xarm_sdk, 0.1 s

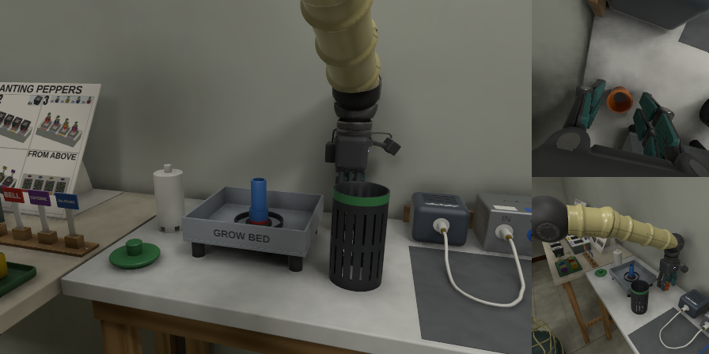R 1004 -11 836, -1 0 -100, -92 -40 1, 58. Camera 353 -342 1099, 74 62 -27, 64 -77 0
arm.set_servo_cartesian([1003.5, -11.1, 835.8, 179.7, 0.2, -66.3])
arm.set_gripper_position(441)

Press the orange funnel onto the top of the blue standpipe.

arm.set_servo_cartesian([1003.2, -10.4, 827.4, 180.2, -0.2, -66.3])
